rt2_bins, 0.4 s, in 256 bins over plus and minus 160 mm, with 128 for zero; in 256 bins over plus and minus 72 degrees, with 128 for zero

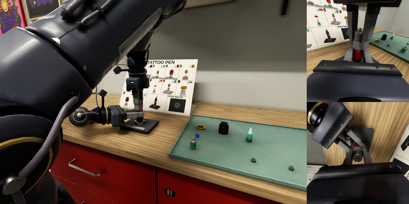R 542 -97 93, 0 0 -100, 99 15 0, 29. L 543 -99 63, 73 -68 -9, -68 -73 0, 29. Base. Camera 16 -403 288, 87 40 -29, 41 -91 -3

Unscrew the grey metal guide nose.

0 127 128 128 128 128 182 254 128 128 128 128 128 128 255 128 128 128
